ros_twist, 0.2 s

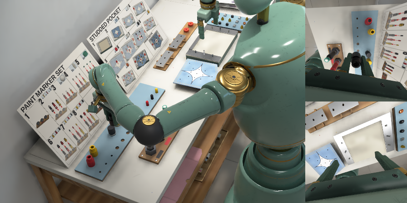R 466 -242 143, 0 0 -100, 0 -100 0, 110. L 468 431 176, 1 0 -100, 99 -13 1, 28. Base. Camera -441 1212 1379, 48 -54 -69, -81 -58 -11

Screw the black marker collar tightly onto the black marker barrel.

right_twist: {linear: {x: 0.000, y: 0.000, z: 0.000}, angular: {x: 0.00, y: 0.00, z: 0.00}}
right_gripper: {position: 0.110}
left_twist: {linear: {x: -0.167, y: -0.074, z: 0.001}, angular: {x: 0.00, y: 0.00, z: 0.00}}
left_gripper: {position: 0.023}
cmd_vel: {linear: {x: 0.000, y: 0.000}, angular: {z: 0.00}}
